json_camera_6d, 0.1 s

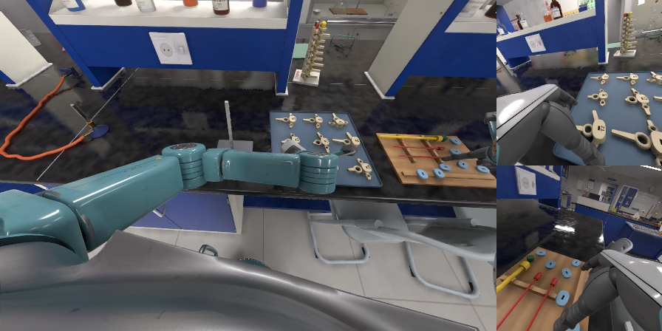R 702 -14 530, 8 15 99, 98 15 -10, 72, tips 15 -12 123, 16 106 124, 6 43 74. L 159 -18 529, 40 26 88, 57 68 -46, 72, tips 15 12 123, 15 -105 124, 6 -44 74. Base. Head 13 55. Camera 506, 0 -57 -82
{"right": {"position": [0.702, -0.014, 0.530], "rotation": [0.160, -0.977, 0.138, 0.984, 0.146, -0.103], "gripper": 0.072, "thumb": [0.015, -0.012, 0.123], "index": [0.016, 0.106, 0.124], "middle": [0.006, 0.043, 0.074]}, "left": {"position": [0.159, -0.018, 0.529], "rotation": [0.717, -0.686, -0.121, 0.570, 0.678, -0.464], "gripper": 0.072, "thumb": [0.015, 0.012, 0.123], "index": [0.015, -0.105, 0.124], "middle": [0.006, -0.044, 0.074]}, "base": [0.000, 0.000, 0.000], "head": [0.229, 0.963]}

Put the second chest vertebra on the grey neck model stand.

{"right": {"position": [0.702, -0.014, 0.530], "rotation": [0.160, -0.977, 0.138, 0.984, 0.146, -0.103], "gripper": 0.071, "thumb": [0.015, -0.012, 0.123], "index": [0.016, 0.106, 0.124], "middle": [0.006, 0.043, 0.074]}, "left": {"position": [0.161, -0.017, 0.533], "rotation": [0.717, -0.686, -0.121, 0.570, 0.678, -0.464], "gripper": 0.067, "thumb": [0.015, 0.009, 0.124], "index": [0.015, -0.097, 0.126], "middle": [0.006, -0.044, 0.074]}, "base": [0.000, 0.000, 0.000], "head": [0.229, 0.963]}
